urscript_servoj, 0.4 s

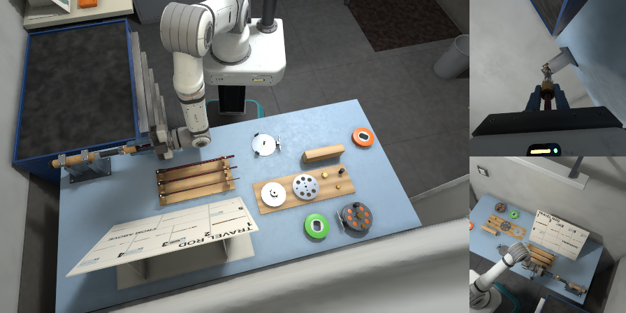R joints 14 53 124 -118 89 118, 503 -314 95, 24 -97 0, 49 12 -86, 25. Torso joints 555. Base. Camera 870 23 866, -41 0 -91, -1 100 1
servoj([0.2457, 0.9326, 2.1583, -2.0599, 1.5472, 2.0581])
rq_move(198)
set_torso([0.555])
set_base([0.000, 0.000, 0.0000])

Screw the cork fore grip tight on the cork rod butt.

servoj([0.2460, 0.9329, 2.1567, -2.0625, 1.5502, 1.5099])
rq_move(163)
